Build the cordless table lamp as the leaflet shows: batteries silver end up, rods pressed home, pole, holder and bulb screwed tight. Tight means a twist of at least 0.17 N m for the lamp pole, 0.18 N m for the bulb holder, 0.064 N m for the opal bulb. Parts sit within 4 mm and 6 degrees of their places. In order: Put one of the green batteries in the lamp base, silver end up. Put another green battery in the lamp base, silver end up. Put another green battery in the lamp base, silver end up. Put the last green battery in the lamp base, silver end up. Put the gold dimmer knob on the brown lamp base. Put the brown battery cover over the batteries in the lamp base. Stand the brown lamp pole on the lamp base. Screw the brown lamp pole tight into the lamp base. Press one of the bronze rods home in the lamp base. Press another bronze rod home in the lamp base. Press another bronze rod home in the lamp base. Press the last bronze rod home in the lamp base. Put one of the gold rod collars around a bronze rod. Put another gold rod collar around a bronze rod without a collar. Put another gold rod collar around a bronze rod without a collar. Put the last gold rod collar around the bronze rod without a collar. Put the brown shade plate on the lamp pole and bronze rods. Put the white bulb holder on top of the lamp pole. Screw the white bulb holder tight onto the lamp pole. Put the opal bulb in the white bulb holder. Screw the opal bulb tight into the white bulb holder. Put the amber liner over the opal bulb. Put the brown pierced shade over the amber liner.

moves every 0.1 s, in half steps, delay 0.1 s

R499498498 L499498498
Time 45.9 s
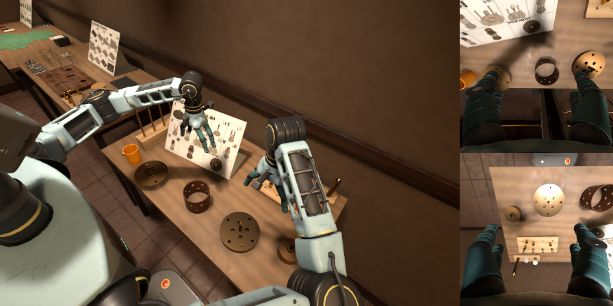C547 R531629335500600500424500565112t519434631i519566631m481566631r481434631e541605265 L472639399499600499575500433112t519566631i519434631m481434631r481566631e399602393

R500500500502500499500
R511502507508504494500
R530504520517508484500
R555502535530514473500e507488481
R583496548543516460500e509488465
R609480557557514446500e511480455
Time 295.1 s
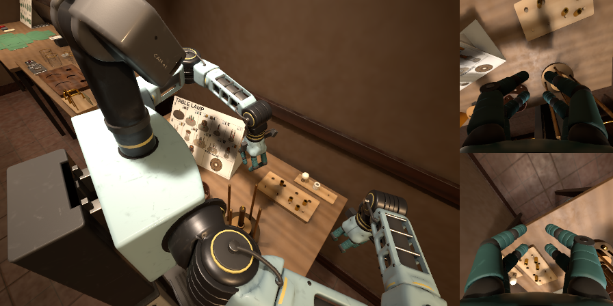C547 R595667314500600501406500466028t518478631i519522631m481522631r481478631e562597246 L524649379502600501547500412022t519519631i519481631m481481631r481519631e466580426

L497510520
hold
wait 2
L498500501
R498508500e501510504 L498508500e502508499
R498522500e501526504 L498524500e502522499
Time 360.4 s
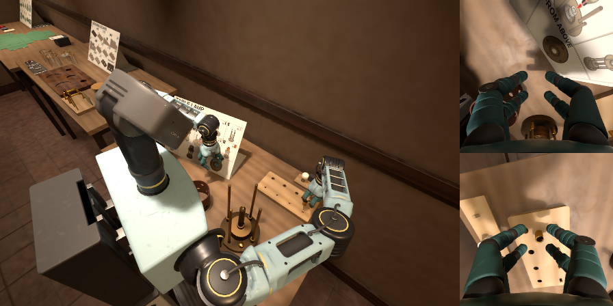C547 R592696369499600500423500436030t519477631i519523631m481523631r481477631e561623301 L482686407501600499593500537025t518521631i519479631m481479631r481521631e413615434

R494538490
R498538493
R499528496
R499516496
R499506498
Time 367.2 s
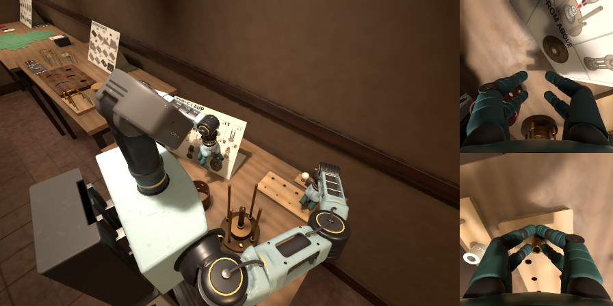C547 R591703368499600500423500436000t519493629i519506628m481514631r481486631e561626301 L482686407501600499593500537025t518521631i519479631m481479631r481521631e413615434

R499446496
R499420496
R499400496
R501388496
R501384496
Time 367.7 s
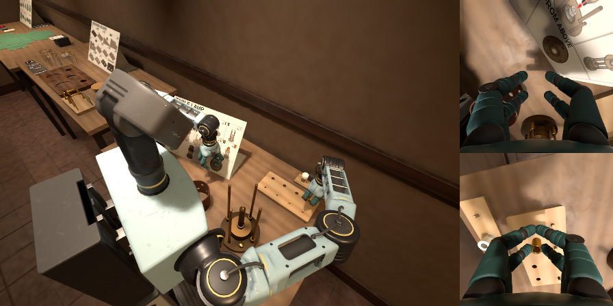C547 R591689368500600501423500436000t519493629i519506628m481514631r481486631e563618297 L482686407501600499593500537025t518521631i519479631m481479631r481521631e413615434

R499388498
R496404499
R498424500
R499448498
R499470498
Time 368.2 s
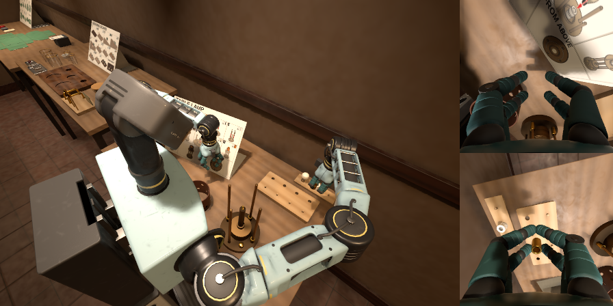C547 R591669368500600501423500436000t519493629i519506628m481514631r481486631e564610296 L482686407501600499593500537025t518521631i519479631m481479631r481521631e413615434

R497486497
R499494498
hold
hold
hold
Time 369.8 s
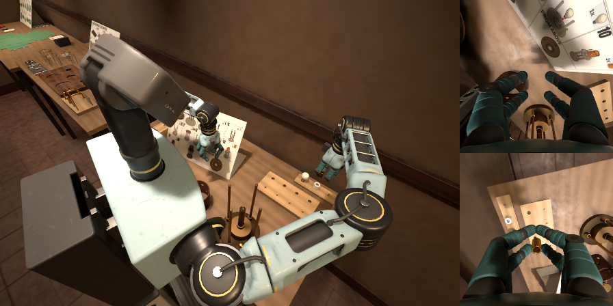C547 R591650368499600500423500436000t519493629i519506628m481514631r481486631e563593296 L481669407501600499593500537025t518521631i519479631m481479631r481521631e412600434

R499458498e499460506 L500458498e504458501
R499458498e499462504 L500458498e504462501
R499456498e499460504 L499456498e504460501
R499454498e499456504 L499454498e502456500
R499456498e499456504 L499458498e504452501
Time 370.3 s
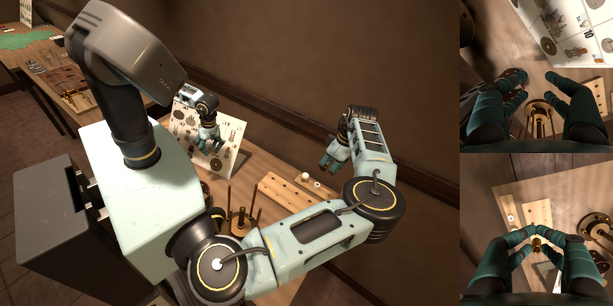C547 R591640368499600500423500436000t519493629i519506628m481514631r481486631e563583296 L482660407501600499593500537025t518521631i519479631m481479631r481521631e412591434

R499468496e499462504 L499468498e505456503
R499482496
hold
hold
hold
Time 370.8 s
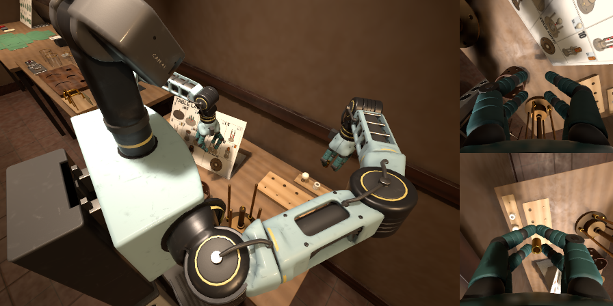C547 R591637368499600500423500436000t519493629i519506628m481514631r481486631e563578296 L482656407501600499593500537025t518521631i519479631m481479631r481521631e413585434

B497502500
B491507500
B483513500
B475518500
B467524500
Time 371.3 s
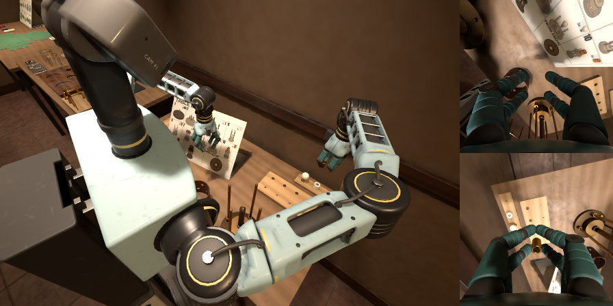C547 R584637367499600500423499436000t519493629i519506628m481514631r481486631e555578295 L474656407500600499593500537025t518521631i519479631m481479631r481521631e404585434

B461529500
L496498501 B455534501
B451537501
B447539500
R496498499 B445541500
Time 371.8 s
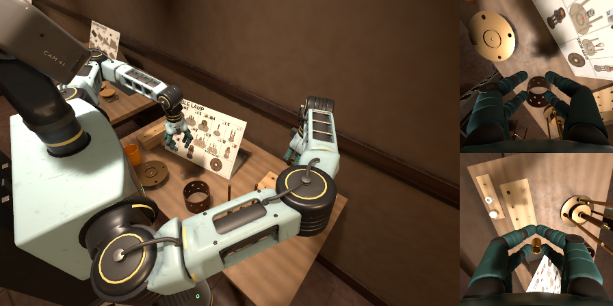C547 R553636368499600500423500436000t519493629i519506628m481514631r481486631e525578296 L443656408501600499593500537025t518521631i519479631m481479631r481521631e374585434

B444542501
B444541501
B446540500
B449538500
B453535500
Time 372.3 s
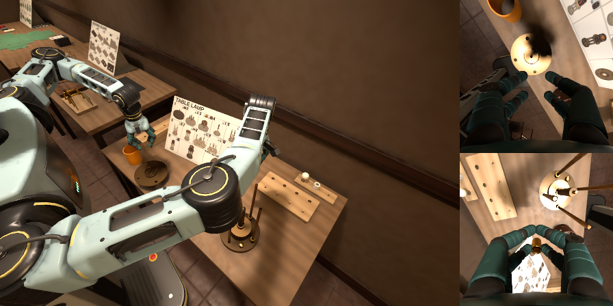C547 R516636369500600500423500436000t519493629i519506628m481514631r481486631e489578297 L406656408501600499593500538025t518521631i519479631m481479631r481521631e338585434

B457532500
B463527500
B470522500
B478516501
B487510500
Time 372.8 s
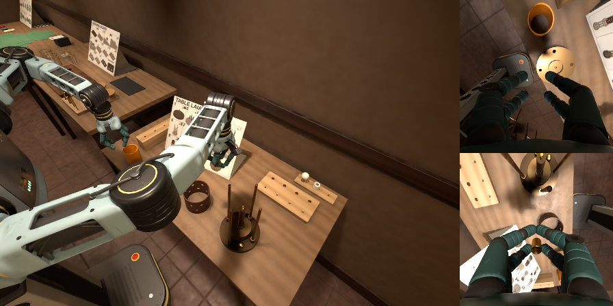C547 R494636369500600500423500436000t519493629i519506628m481514631r481486631e469579297 L385656408501600499593499538025t518521631i519479631m481479631r481521631e318585435

B495504500
hold
hold
hold
hold
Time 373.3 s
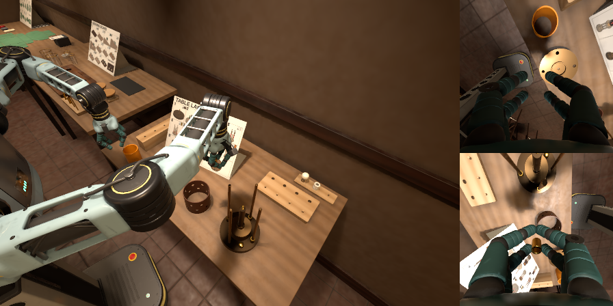C547 R492637369499600500423499436000t519493629i519506628m481514631r481486631e465578297 L383656408501600499593500538025t518521631i519479631m481479631r481521631e314585435

hold
hold
hold
hold
hold
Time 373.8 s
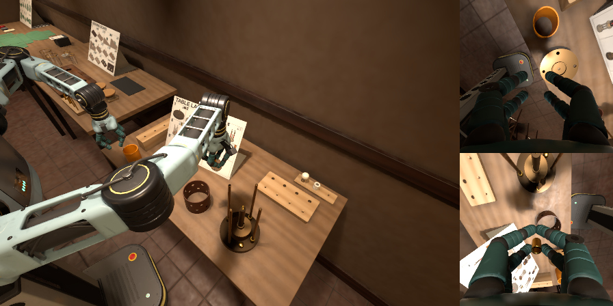C547 R492636369499600500423500436000t519493629i519506628m481514631r481486631e465578297 L383656408501600499593500538025t518521631i519479631m481479631r481521631e314585434

hold
hold
R501496482500514500500
R505496466500530500500
R512494439500552500500
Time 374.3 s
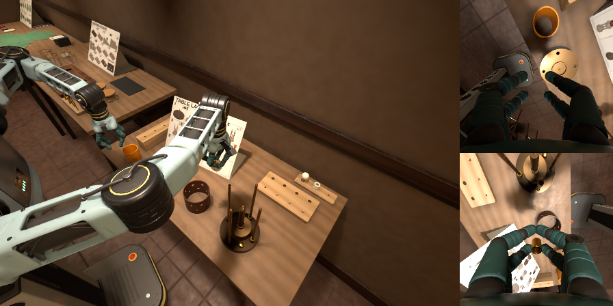C547 R492636367499600500419500442000t519493629i519506628m481514631r481486631e465578294 L382656408501600499593500538025t518521631i519479631m481479631r481521631e314585434

R516492420500570500500
R519490404500582500500
R520488400500588502500
R520486398500590502500
R520486398500592502500
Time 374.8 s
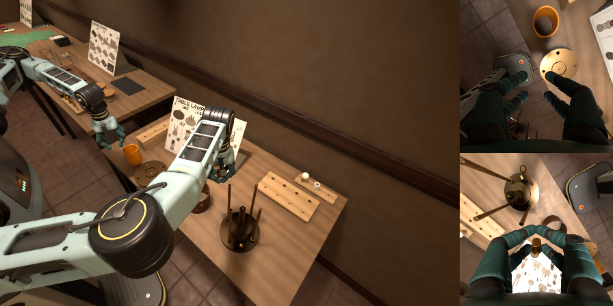C547 R496634349500600501400500496000t519493629i519506628m481514631r481486631e469576276 L383656408501600499593500538025t518521631i519479631m481479631r481521631e313585434

R518486397500592502500
R520486398500592502500
R518492407498586501500
R515498423498578501500
R511516447498552501500e494502467
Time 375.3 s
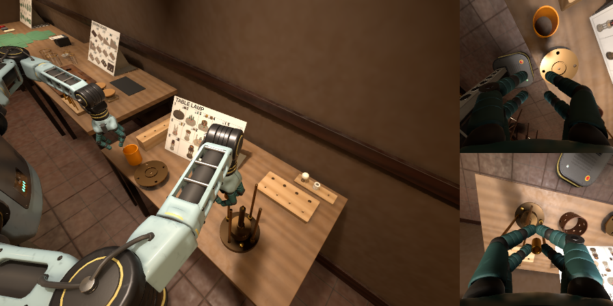C547 R500632329500600501418500557000t519493629i519506628m481514631r481486631e467576258 L383656408501600499593500538025t518521631i519479631m481479631r481521631e314585435

R506530470
R502530486500508500500
R499518496
R499508498
hold
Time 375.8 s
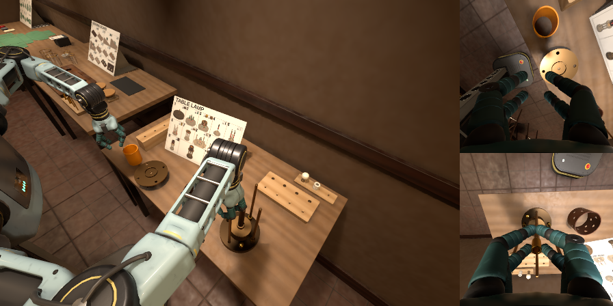C547 R502637325500600501425499567000t519493629i519506628m481514631r481486631e467577255 L383656408501600499593500538025t518521631i519479631m481479631r481521631e314585435

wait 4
R496498499
hold
hold
hold
R498498501
R499500504498500501500
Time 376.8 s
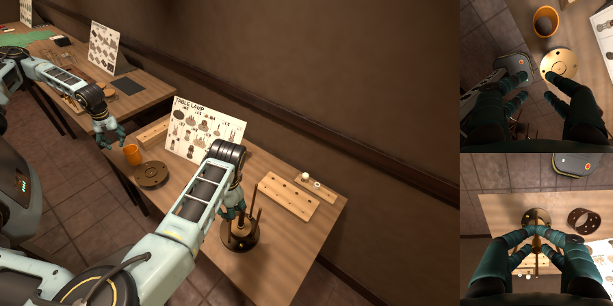C547 R501637325500600501425499567000t519493629i519506628m481514631r481486631e467577256 L383656408501600499593500538025t518521631i519479631m481479631r481521631e314585435

R499502504
R500508502
R500510500
R499512498
R499512498
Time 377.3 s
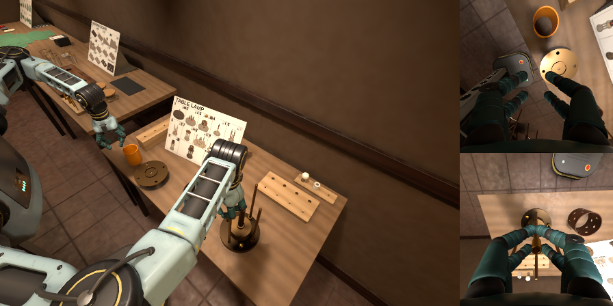C547 R502639326499600500425500566000t519493629i519506628m481514631r481486631e467578257 L383656408501600499593500538025t518521631i519479631m481479631r481521631e314585435

R499512498
R498512500
R498512500
R496508499
hold
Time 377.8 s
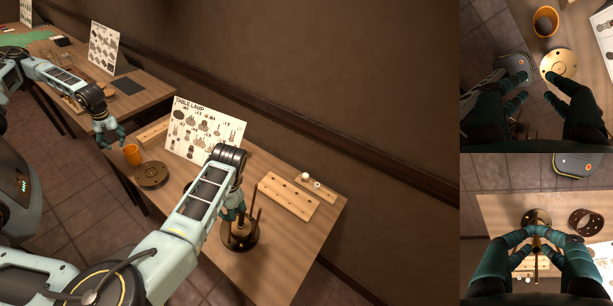C547 R502642326499600500425500566000t519493629i519506628m481514631r481486631e467579257 L383656408501600499593500538025t518521631i519479631m481479631r481521631e314585435

hold
hold
hold
R497510497508500494500
R495522495516500486500
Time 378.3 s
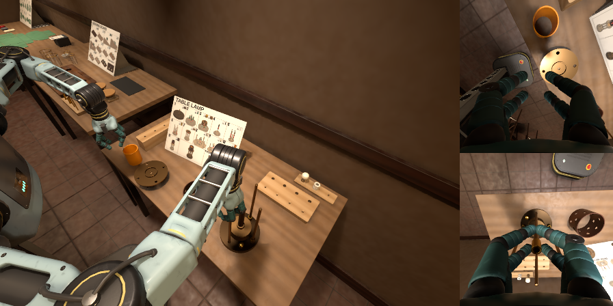C547 R502642326500600501425500567000t519493629i519506628m481514631r481486631e467579256 L383656408501600499593500538025t518521631i519479631m481479631r481521631e314585435

R493534494524500479500
R493538494527500476500
R495542495529500476500
R495546495529500474500
R495552495529500474500
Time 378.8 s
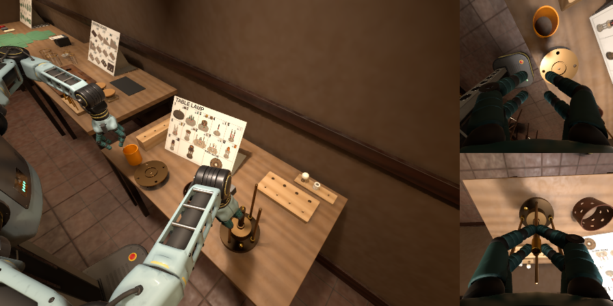C547 R501650326515597517426500567000t519493629i519506628m481514631r481486631e464582247 L383656408501600499593500538025t518521631i519479631m481479631r481521631e314585435

R493558494529500474500
R493574496521500483500
R495592497
R495604497e510522519
R497608497e514524533
